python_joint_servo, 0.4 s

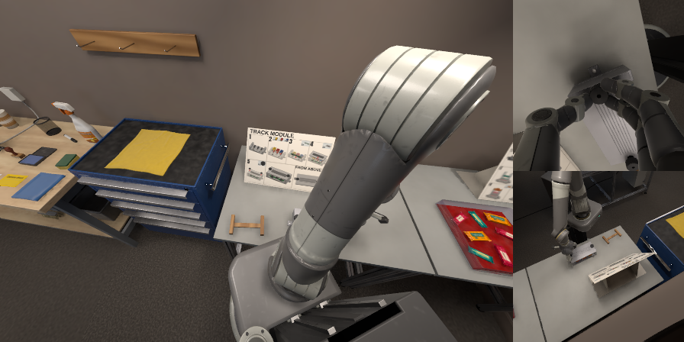R joints 43 11 -31 142 3 34 143, 162 -311 82, 0 0 -100, -58 82 0, 17, tips 0 -21 175, 30 11 175, 0 19 177, -30 99 175. Torso joints 774. Base. Camera 13 130 788, 59 -21 -78, -34 -94 0
arm.servo_j([0.744, 0.194, -0.537, 2.471, 0.057, 0.598, 2.488])
arm.gripper.move(0.017)
arm.move_thumb(0.000, -0.021, 0.175)
arm.move_index(0.030, 0.011, 0.175)
arm.move_middle(0.000, 0.019, 0.177)
arm.move_ring(-0.030, 0.099, 0.175)
torso.move(0.774)
base.move(0.000, 0.000, 0.000)

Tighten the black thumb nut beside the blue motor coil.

arm.servo_j([0.752, 0.189, -0.533, 2.474, 0.051, 0.600, 2.449])
arm.gripper.move(0.014)
arm.move_thumb(0.000, -0.022, 0.175)
arm.move_index(0.030, 0.013, 0.175)
arm.move_middle(0.000, 0.020, 0.177)
